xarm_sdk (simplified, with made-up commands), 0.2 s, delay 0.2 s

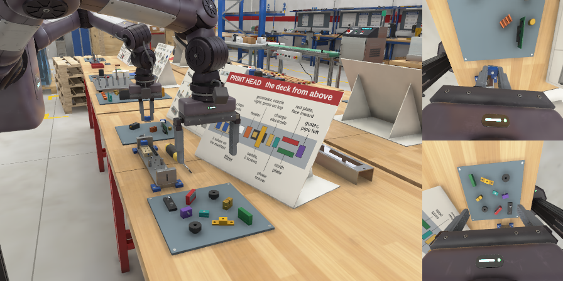R 474 -364 1057, 0 0 -100, -100 0 0, 110. L 453 183 996, 0 0 -100, 99 -16 0, 21. Base. Camera 230 -995 1329, 35 87 -34, 93 -37 0
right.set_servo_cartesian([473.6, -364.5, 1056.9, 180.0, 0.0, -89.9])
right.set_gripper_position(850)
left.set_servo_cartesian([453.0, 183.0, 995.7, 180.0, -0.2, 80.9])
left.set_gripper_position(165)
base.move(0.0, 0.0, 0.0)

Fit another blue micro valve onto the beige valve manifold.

right.set_servo_cartesian([473.6, -365.3, 1056.9, 180.0, 0.1, -89.9])
left.set_servo_cartesian([428.9, 77.5, 995.8, 180.2, 0.0, 86.6])
left.set_gripper_position(0)
base.move(-0.1, 0.0, 0.0)
